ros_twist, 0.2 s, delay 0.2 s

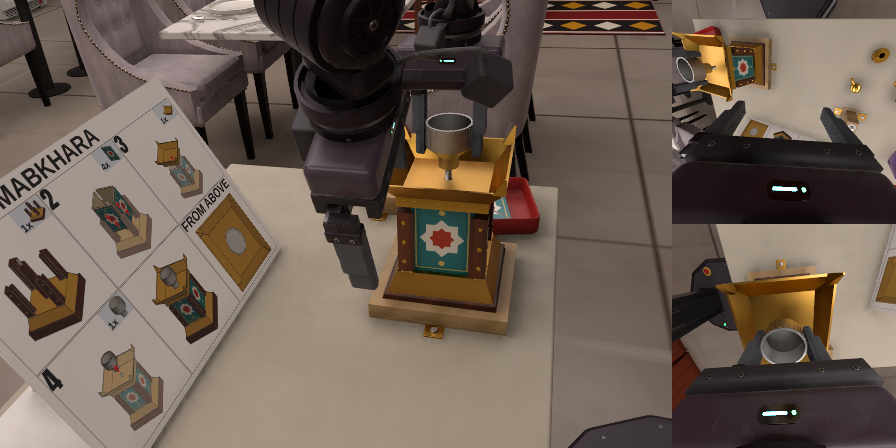R 419 75 969, 0 0 -100, 100 3 0, 54. L 429 332 1025, 1 -41 -91, -2 91 -41, 110. Camera 297 763 1296, 31 -79 -53, -94 -32 -8

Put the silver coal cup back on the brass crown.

right_twist: {linear: {x: -0.003, y: 0.001, z: -0.011}, angular: {x: 0.00, y: 0.00, z: 0.00}}
right_gripper: {position: 0.046}
left_twist: {linear: {x: 0.000, y: 0.000, z: 0.000}, angular: {x: 0.00, y: 0.00, z: 0.00}}
left_gripper: {position: 0.110}
